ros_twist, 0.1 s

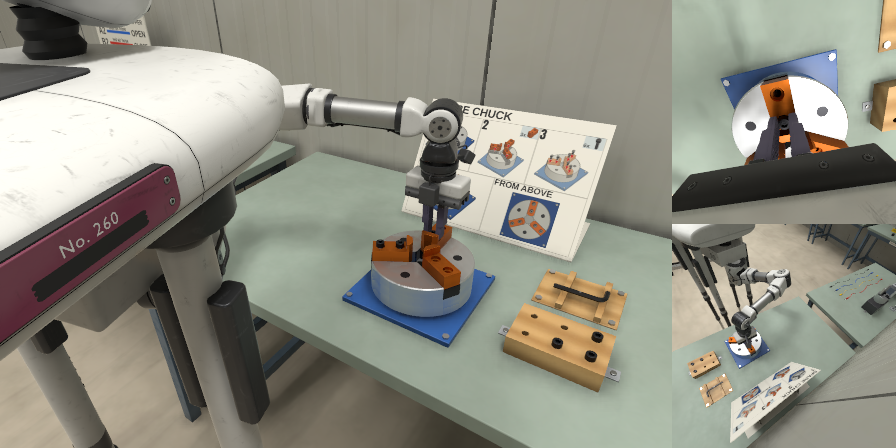R 630 -286 972, 0 0 -100, -26 -97 0, 15. Base. Camera -149 -406 1463, 79 33 -52, 36 -93 -4

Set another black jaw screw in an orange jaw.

twist: {linear: {x: 0.000, y: 0.000, z: 0.000}, angular: {x: 0.00, y: 0.00, z: 0.00}}
gripper: {position: 0.026}
cmd_vel: {linear: {x: 0.000, y: 0.000}, angular: {z: 0.00}}
